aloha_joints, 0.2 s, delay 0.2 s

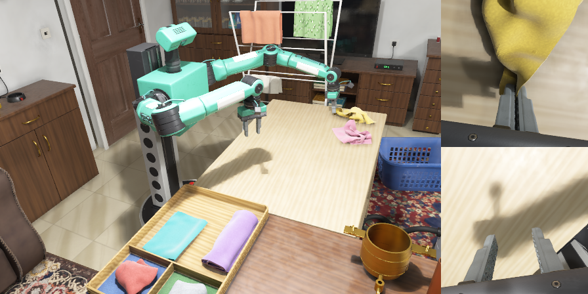R joints 111 39 -96 106 -71 92 -72, 537 -150 974, -2 3 -100, -66 -75 0, 44. L joints 102 48 -119 58 106 -71 8, 739 523 814, 13 1 -99, 3 -100 0, 2. Torso joints 486. Base. Camera 1076 -1330 1668, -44 74 -51, 88 47 -7
[1.786, 0.843, -2.078, 1.010, 1.857, -1.232, 0.138, 0.02, 1.937, 0.684, -1.670, 1.850, -1.233, 1.605, -1.256, 0.40, 0.486, 0.000, 0.000, 0.000]

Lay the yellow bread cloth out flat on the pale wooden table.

[1.866, 0.862, -2.047, 1.028, 1.854, -1.368, 0.081, 0.01, 1.913, 0.715, -1.653, 1.824, -1.166, 1.589, -1.220, 0.40, 0.485, 0.000, 0.000, 0.000]
